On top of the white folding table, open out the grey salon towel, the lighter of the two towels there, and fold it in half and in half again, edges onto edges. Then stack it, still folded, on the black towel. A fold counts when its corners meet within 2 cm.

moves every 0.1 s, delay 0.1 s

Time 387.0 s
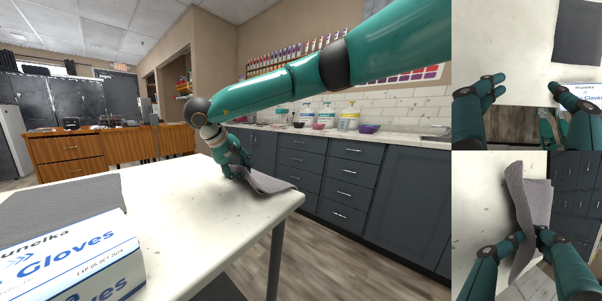C513 R518547362548578541559437550002t500489646i512508649m488510648e560479332 L386491255480595522576500565070t500544646i512458647m488457647e392462172 E460514

hold
hold
hold
hold
hold
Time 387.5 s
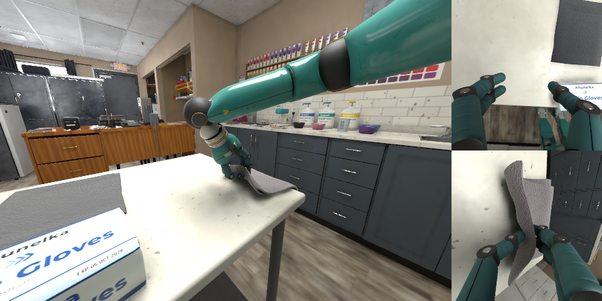C513 R518547362548578541559437550002t500489646i512508649m488510648e560479332 L386492255480595522576500565070t500544646i512458647m488457647e392462172 E460514

hold
hold
hold
hold
hold
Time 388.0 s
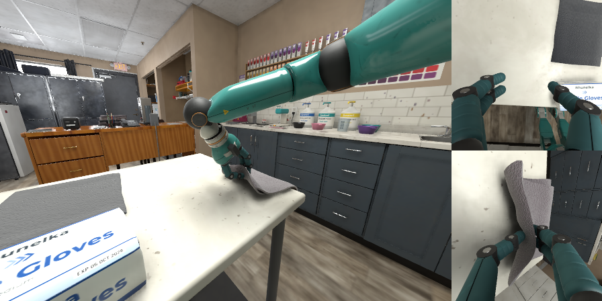C513 R518547362548578541559437550002t500489646i512508649m488510648e560479332 L386492255480595522576500565070t500544646i512458647m488457647e392462172 E460514

hold
hold
hold
hold
hold
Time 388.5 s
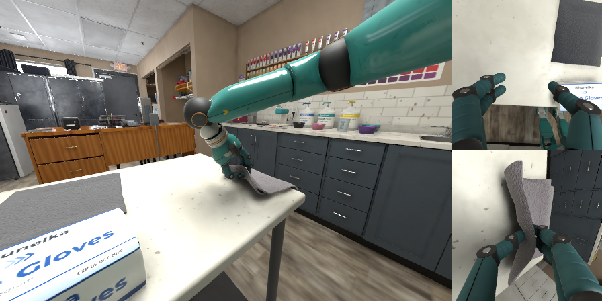C513 R518547362548578541559437550002t500489646i512508649m488510648e560479332 L386491255480595522576500565070t500544646i512458647m488457647e392462172 E460514

hold
hold
hold
hold
hold
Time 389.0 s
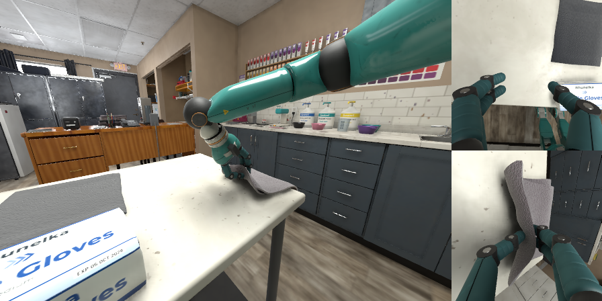C513 R518547362548578541559437550002t500489646i512508649m488510648e560479332 L386492255480595522576500565070t500544646i512458647m488457647e392462172 E460514

R499500499
R494500495
R487500490500500501500
R481500484499500501500e483496499
R477500480499500501500e478493499
R475500480499500502500e475491498
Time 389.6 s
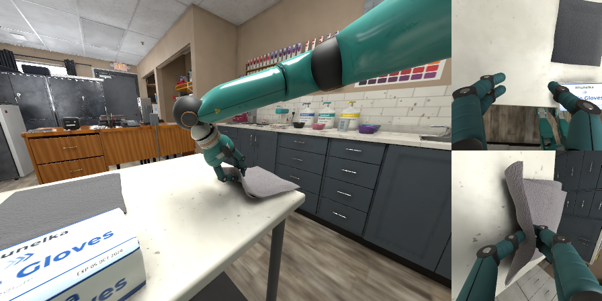C513 R512547357547579540560438551002t500489646i512508649m488510648e556478332 L386491255480595522576500565070t500544646i512458647m488457647e392462172 E460514

R475501479e476494497
R475500480499500502500e476495496
R476501480498500501500e476494495
R480500483498500501500e479495495
R484500486e485498496
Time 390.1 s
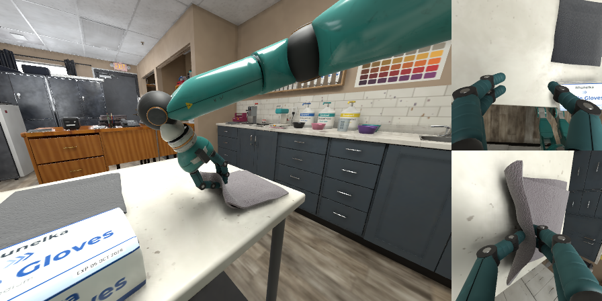C513 R499547346545581538561441552003t500489646i512508649m488510648e543475330 L386491255480595522576500565070t500544646i512458647m488457647e392462172 E460514

R489501490
R492500493500500501500
R495499497
hold
hold
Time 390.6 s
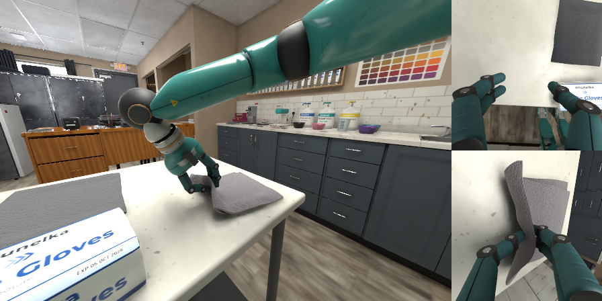C513 R494547342544581538562442553003t500489646i512508649m488510648e537474329 L386491255480595522576500565070t500544646i512458647m488457647e392462172 E460514

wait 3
R500501502499504502500
R499501505497509504500
R498501508496513505500
R497502510496515506500
R497503511496516507500
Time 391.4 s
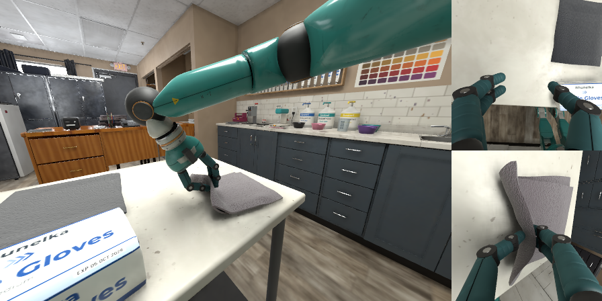C513 R493547344544585530571447547003t500489646i512507649m488510648e538475329 L386491255480595522576500565070t500544646i512458647m488457647e392462172 E460514

R497502511497517507500
R498501511497517507500
R498501511497516507500
R500501512499517506500
R501501513499517505500
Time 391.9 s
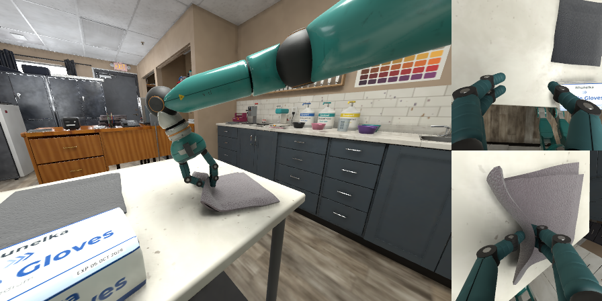C513 R492549350539592511588460525002t500489646i512507649m488510648e540477329 L386491255480595522576500565070t500544646i512458647m488457647e392462172 E460514

R501500513499517505500
R501500512500518505500
R502500513501518504500
R503501513500517504500
R503501512500517504500
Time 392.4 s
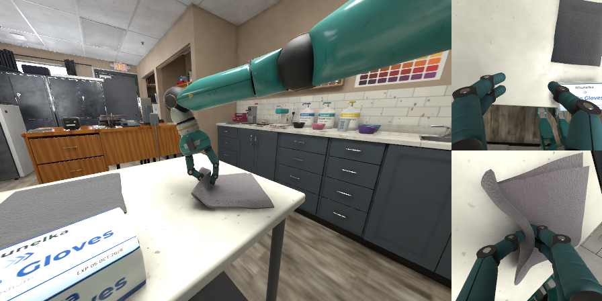C513 R492549356532595498595468494002t500489646i512507649m488510648e541479330 L386491255480595522576500565070t500544646i512458647m488457647e392462172 E460514

R504500512501518503500
R505500512502518503500
R505500512501518503500
R506500511501518503500
R506501510501517502500
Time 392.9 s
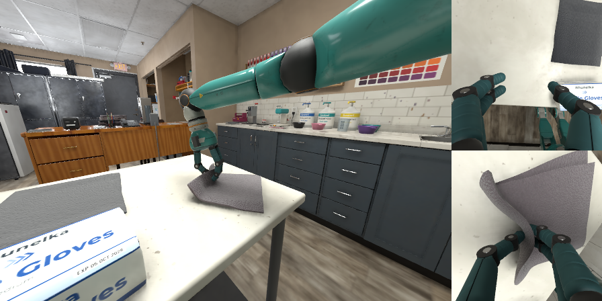C513 R494549363523597490589475463002t500489646i512507648m488509648e542480330 L386491255480595523576500565070t500544646i512458647m488457647e392462172 E460514

R505501507501510501500
hold
hold
R499500500500500500500
R500500500
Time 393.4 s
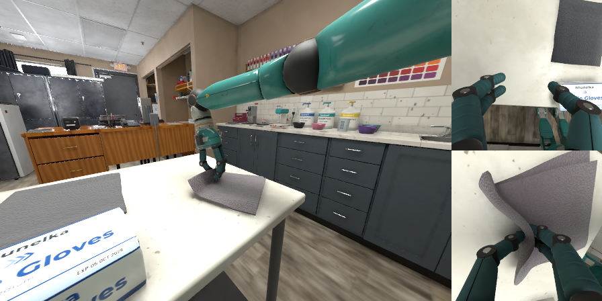C513 R496549366520597488583477449002t500489646i512507648m488509648e544480330 L386491255480595522576500565070t500544646i512458647m488457647e392462172 E460514

R500500500500501500500
R502500502500505500500
R504500505500509500500
R506500507501513501500
R508500508501516501500
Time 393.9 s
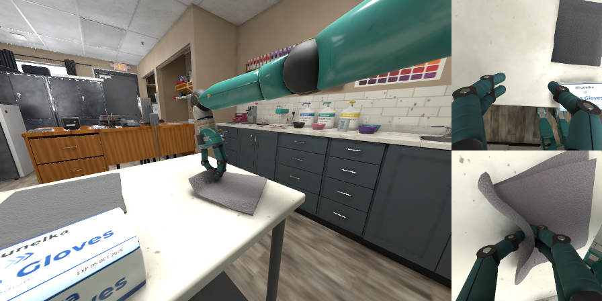C513 R497549367518597486577477441002t500489646i512507648m488509648e544481330 L386491255480595522576500565070t500544646i512458647m488457647e392462172 E460514

R509500509501518500500
R509500509501518500500
R510500508500517501500
R511501508500518500500
R511501507500518500500
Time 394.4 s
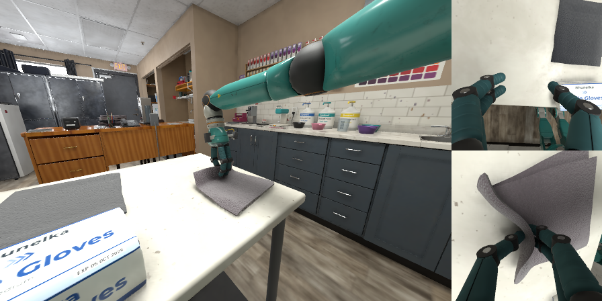C513 R501549372512598482554479419002t500489646i512506648m488509648e548481331 L386491255480595523576500565070t500544646i512458647m488457647e392462172 E460514

R510500507500517500500
R511500507500517500500
R512501505500518499500
R512501504499518499500
R512500504498518500500
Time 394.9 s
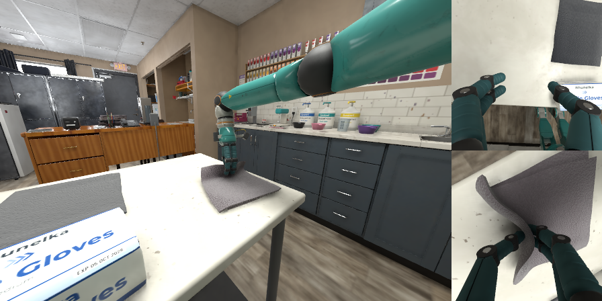C513 R507549375506598479524478406002t500489646i512506648m488509648e552481332 L386491255480595523576500565070t500544646i512458647m488457647e392462172 E460514

R513500503498517500500
R513501502498517500500
R513501502498518500500
R513500501497518500500
R513500501497517500500
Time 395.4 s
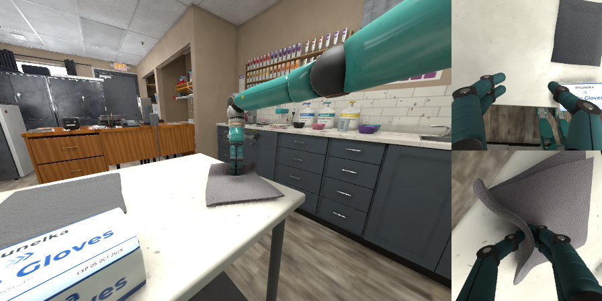C513 R514549376497597474492474404002t500489646i512506648m488509648e559482332 L386491255480595523576500565070t500544646i512458647m488457647e392462172 E460514

R513500500497517501500
R513500499497517501500
R513501499496517501500
R512500498496517502500
R512501497497517502500
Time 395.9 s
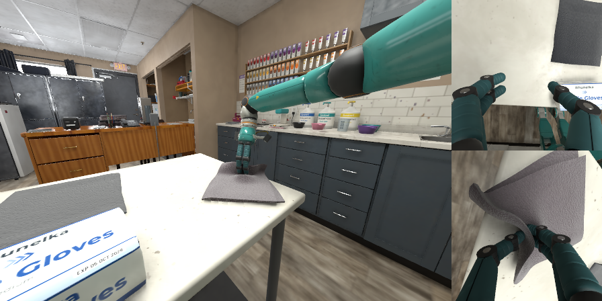C513 R521549376487595470463468413002t500489646i512506648m488509648e568482332 L386491255480595523576500565070t500544646i512458647m488457647e392462172 E460514

R510500496497517502500
R509500495496517503500
R508501495496517504500
R508501494496517504500
R508500494496517503500
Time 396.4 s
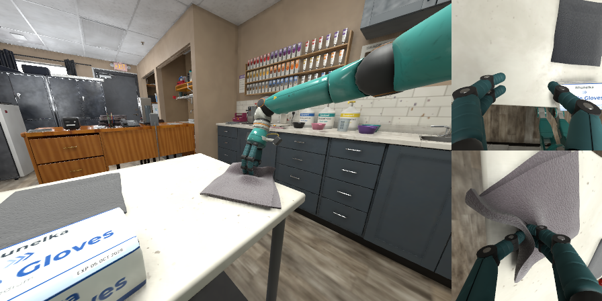C513 R525549373472591471439460432002t500489646i512506648m488509648e581481330 L386491255480595523576500565070t500544646i512458647m488457647e392462172 E460514

R508500494496517503500
R507501496497517504500
R508501498497516503500
R507501501498514502500
R505501503500512501500
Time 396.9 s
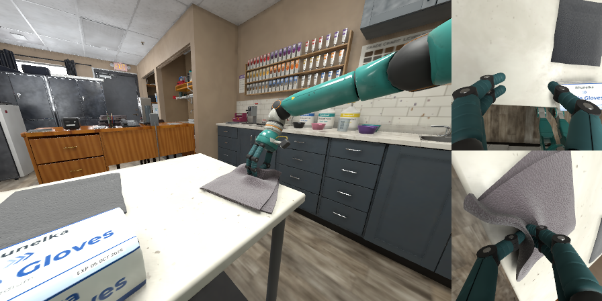C513 R529550371459588476424452456002t500489646i512506648m488509648e594479326 L386491255480595523576500565070t500544646i512458647m488457647e392462172 E460514

R504501504500509500500
R503501503500506500500
R502501502
hold
hold
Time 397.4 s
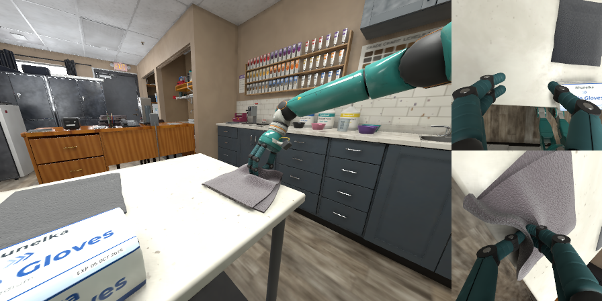C513 R531550372456588481419452465002t500489646i512506648m488509648e597478325 L386491255480595522576500565070t500544646i512458647m488457647e392462172 E460514

hold
R497500499501500498500
R494499497502499496500
R493498497502499495500
R494499497502499495500
R496500498
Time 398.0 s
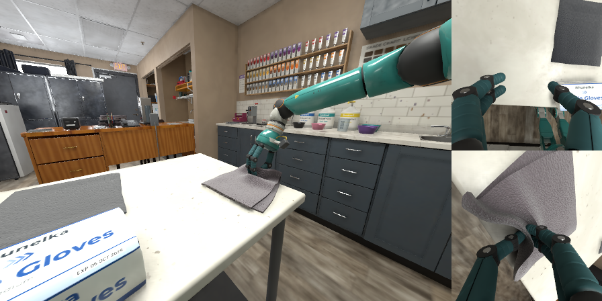C513 R529550371460590483418457464002t500489646i512506648m488509648e596477325 L386491255480595522576500565070t500544646i512458647m488457647e392462172 E460514

hold
hold
hold
hold
R501500500501499498500
R501500501502498496500t500504497i500499498m500497498
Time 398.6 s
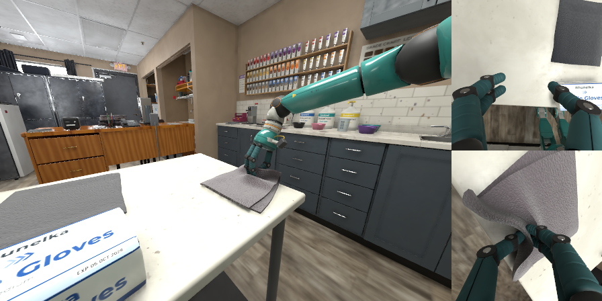C513 R528549371462591483417459462002t500489646i512506648m488509648e596476325 L386491255480595522576500565070t500544646i512458647m488457647e392462172 E460514

R501500502502497496500t500485500i500518500m500516500
R501500501502497496500t500473499i500530499m500524499
R502500501502498496500t500471499i500528499m500527499
R502500501502498496500t500482499i500521499m500519499
R502500501502497496500t500493499
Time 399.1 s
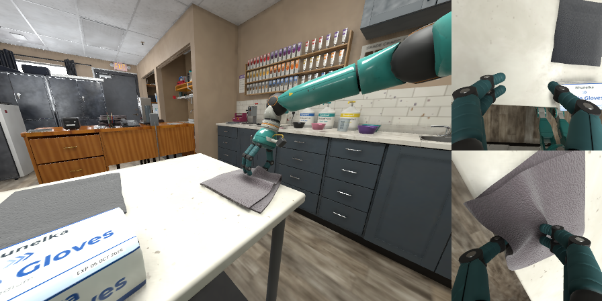C513 R529550372471594486416467457052t500463646i512532647m488532647e594476326 L386491255480595522576500565070t500544646i512458647m488457647e392462172 E460514

R501500501502497496500t500499500i500505500
R501500501502497496500
R502500502502498496500
R502499502502498496500
R502500501502497496500
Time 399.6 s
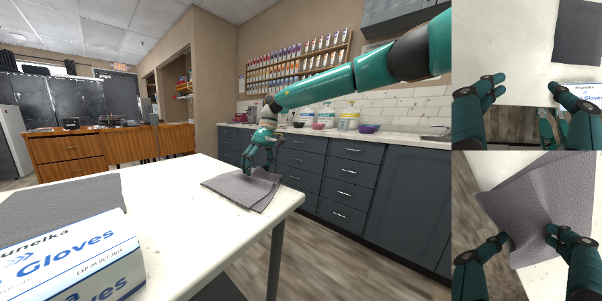C513 R530549372478597488416475452062t500460645i512539647m488539647e593475327 L386491255480595522576500565070t500544646i512458647m488457647e392462172 E460514

R501500501502497496500
R501500501502497496500
R501500501502498496500
R502500502503498496500
R502500502503497496500
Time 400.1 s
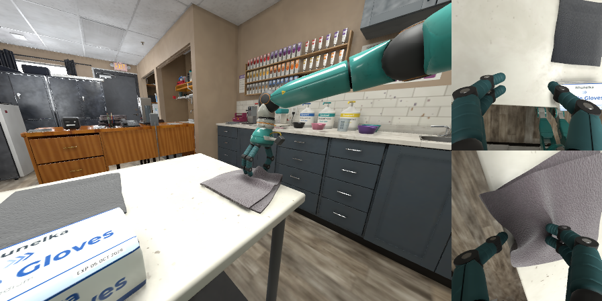C513 R531549373486599491417483447062t500460645i512539647m488539647e591474327 L386491255480595522576500565070t500544646i512458647m488457647e392462172 E460514

R502499501502497496500
R500493500502495496500
R497485498503492495500
R494479496505489494500
R490475493506488494500
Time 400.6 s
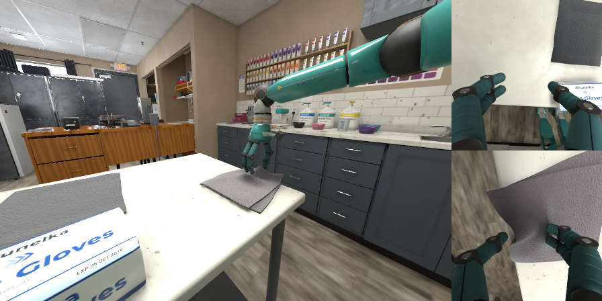C513 R531545373495600496422493437062t500460645i512539647m488539647e589473328 L386491255480595522576500565070t500544646i512458647m488457647e392462172 E460514

R484476488504492496500e494487501
R477478483501497498500e490489502
R470480479
R467482477
R470485479
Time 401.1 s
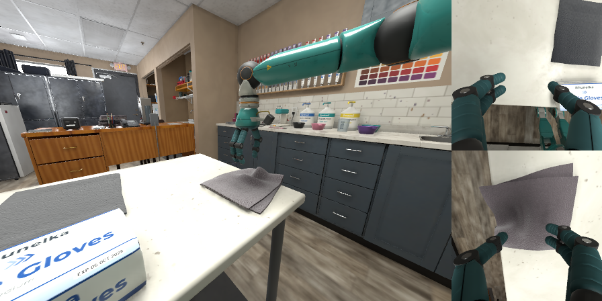C513 R520534364500600500429500430062t500460645i512539647m488539647e585467329 L386492255480595522576500565070t500544646i512458647m488457647e392462172 E460514

R476487482
R483491487
R488494491
R493497496
hold
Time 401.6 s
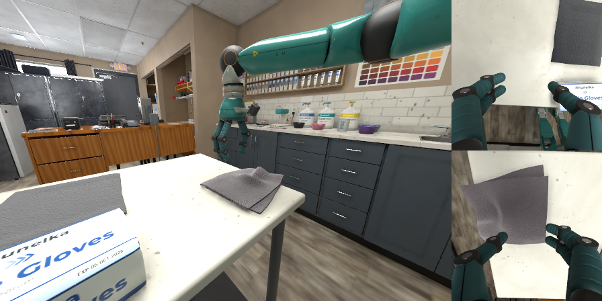C513 R510528357501600500429500430062t500460645i512539647m488539647e579466330 L386492255480595522576500565070t500544646i512458647m488457647e392462172 E460514

hold
hold
R499510497
R497522495499500501500
R494533492
R493538492499499502500
